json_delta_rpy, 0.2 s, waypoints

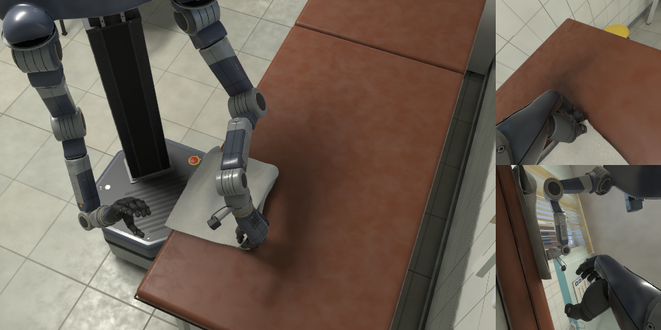R 413 -90 720, 90 40 14, -32 41 86, 60, tips 15 9 125, 21 85 125, 4 85 125, -13 85 121, -28 87 109. L 574 158 718, -18 -19 -96, -79 -56 26, 0, tips 15 -36 126, 21 -50 126, 7 -50 127, -13 -47 122, -28 -50 109. Camera 1214 -85 2073, -53 21 -82, 36 93 0

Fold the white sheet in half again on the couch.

{"right": {"position": {"x": 0.4, "y": 0.3, "z": -0.2}, "thumb": {"thumb_x": 0.1, "thumb_y": 0.1, "thumb_z": 0.0}, "index": {"index_x": -0.2, "index_y": 0.2, "index_z": -0.3}, "little": {"little_x": 0.4, "little_y": -0.1, "little_z": -0.3}}, "left": {"position": {"x": 0.7, "y": 0.6, "z": -0.3}, "rotation": {"roll": 2.3, "pitch": -3.5, "yaw": 0.4}, "grip": 0.23, "thumb": {"thumb_x": 0.0, "thumb_y": 14.0, "thumb_z": -1.0}, "index": {"index_x": 0.0, "index_y": -24.0, "index_z": 1.0}, "middle": {"middle_x": -2.0, "middle_y": -27.0, "middle_z": 1.0}, "ring": {"ring_x": -1.0, "ring_y": -32.0, "ring_z": 2.0}, "little": {"little_x": -2.0, "little_y": -27.0, "little_z": 2.0}}}
